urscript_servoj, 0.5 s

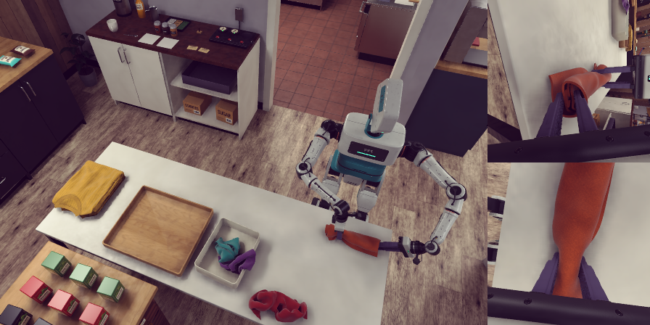R joints 77 14 -76 73 80 -88 -35, 530 -16 18, 0 18 -98, 100 3 0, 35. L joints 97 45 -131 67 -3 63 161, 536 187 35, 0 -84 -54, 3 -54 84, 22. Torso joints 286. Base. Camera 1550 -184 1721, -59 -24 -77, -36 93 -1
servoj([1.3413, 0.2504, -1.3277, 1.2734, 1.4038, -1.5323, -0.6195]) # right
rq_move(184) # right
servoj([1.6886, 0.7897, -2.2927, 1.1752, -0.0496, 1.0931, 2.8044]) # left
rq_move(211) # left
set_torso([0.286])
set_base([0.000, 0.000, 0.0000])

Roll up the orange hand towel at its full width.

servoj([1.3421, 0.3436, -1.3373, 1.3339, 1.4292, -1.5265, -0.6499]) # right
rq_move(190) # right
servoj([1.6854, 0.7892, -2.2926, 1.1727, -0.0494, 1.0928, 2.8021]) # left
rq_move(212) # left
set_torso([0.288])
